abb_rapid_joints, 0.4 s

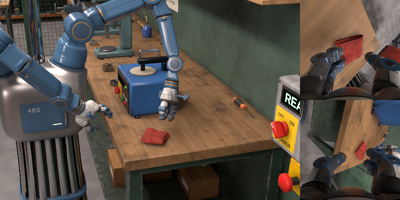R joints -8 79 22 114 -45 -5 -49, 251 211 957, -24 66 -71, -24 66 71, 39, tips 0 -19 116, 15 43 118, -15 43 118. L joints 95 45 31 109 -8 23 72, 246 493 948, 34 -28 -90, 70 -56 44, 42, tips 0 44 116, 15 -22 119, -15 -20 118. Torso joints 362. Camera 1710 8 1682, -88 25 -40, 27 96 0
T_ROB_R: MoveAbsJ [-7.9,79.2,22.1,114.2,-45.0,-5.1,-48.9], vmax, fine, tool0;
T_ROB_R: g_MoveTo 39.3;
T_ROB_R: Set_thumb [0.0,-19.2,116.1];
T_ROB_R: Set_index [15.4,42.9,117.7];
T_ROB_R: Set_middle [-15.4,42.6,117.7];
T_ROB_L: MoveAbsJ [94.7,44.6,31.1,108.8,-8.0,22.5,71.6], vmax, fine, tool0;
T_ROB_L: g_MoveTo 42.0;
T_ROB_L: Set_thumb [0.0,43.6,116.3];
T_ROB_L: Set_index [15.2,-22.3,118.9];
T_ROB_L: Set_middle [-15.4,-19.8,118.2];
Set_torso [362.3];

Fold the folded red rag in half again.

T_ROB_R: MoveAbsJ [-6.9,75.7,22.0,116.6,-44.5,-4.2,-48.4], vmax, fine, tool0;
T_ROB_R: g_MoveTo 85.7;
T_ROB_R: Set_thumb [0.0,-57.3,115.8];
T_ROB_R: Set_index [15.4,56.3,117.8];
T_ROB_R: Set_middle [-15.4,56.2,117.7];
T_ROB_L: MoveAbsJ [83.4,35.4,23.0,114.1,-8.8,20.0,80.8], vmax, fine, tool0;
T_ROB_L: g_MoveTo 82.7;
T_ROB_L: Set_thumb [0.0,57.4,116.0];
T_ROB_L: Set_index [15.2,-53.6,117.8];
T_ROB_L: Set_middle [-15.4,-53.2,117.9];
